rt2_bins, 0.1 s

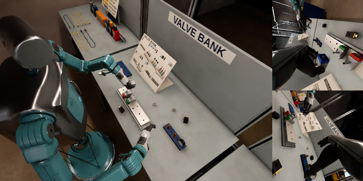R 480 -260 173, 50 18 -84, 45 78 44, 96, tips 15 -12 123, 21 106 124, 4 106 125. L 465 127 182, 57 15 -81, -25 97 0, 27, tips 15 -26 124, 24 -68 125, 6 -68 126. Base. Camera 328 -525 977, 16 59 -79, 97 -26 0

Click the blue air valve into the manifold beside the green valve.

0 128 128 128 128 128 128 0 128 128 128 128 128 128 128 128 128 129 110 124 128 128 128 222 128 128 128 128 128 128 128 128 128 128 128 128
